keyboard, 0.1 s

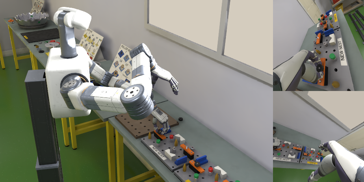R 114 672 1346, 0 100 0, 99 0 16, 96, tips 15 -12 123, 21 106 124, 4 106 125, -13 107 122, -28 104 102. L 131 1066 1611, 1 100 0, -86 1 51, 20, tips 15 -29 124, 24 -64 125, 6 -65 125, -10 -41 57, -22 -41 51. Base. Camera 1126, 0 44 90, 100 1 0

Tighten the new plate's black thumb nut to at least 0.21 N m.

L> e9 x15 ring 0 -2 -1
